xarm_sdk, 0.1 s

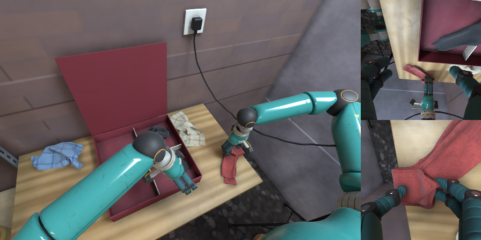R 481 -176 770, 0 -12 -99, 1 99 -12, 44, tips 0 -32 145, 12 30 147, -12 30 147. L 424 127 905, 0 -43 -90, 100 4 -2, 97, tips 0 57 146, 12 -58 147, -12 -56 147. Base. Camera 224 278 1447, 56 -34 -75, -43 -90 8
right.set_servo_cartesian([480.9, -176.2, 769.6, -172.9, 0.1, 179.6])
right.set_gripper_position(298)
right.move_thumb(0.0, -31.5, 145.2)
right.move_index(11.5, 29.8, 146.5)
right.move_middle(-11.5, 29.6, 146.6)
left.set_servo_cartesian([423.9, 127.4, 905.3, -179.0, 25.3, 92.9])
left.set_gripper_position(652)
left.move_thumb(0.0, 56.9, 145.8)
left.move_index(11.5, -57.6, 146.6)
left.move_middle(-11.5, -56.2, 146.6)
base.move(0.0, 0.0, 0.0)

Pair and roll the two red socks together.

right.set_servo_cartesian([481.0, -174.7, 772.8, -167.6, 0.4, 179.6])
right.set_gripper_position(300)
right.move_thumb(0.0, -31.6, 145.6)
right.move_index(11.5, 30.5, 146.6)
right.move_middle(-11.5, 30.3, 146.7)
left.set_servo_cartesian([413.7, 109.3, 897.9, -178.2, 26.0, 100.2])
left.set_gripper_position(598)
left.move_thumb(0.0, 52.0, 145.8)
left.move_index(11.5, -51.9, 146.6)
left.move_middle(-11.5, -51.2, 146.6)
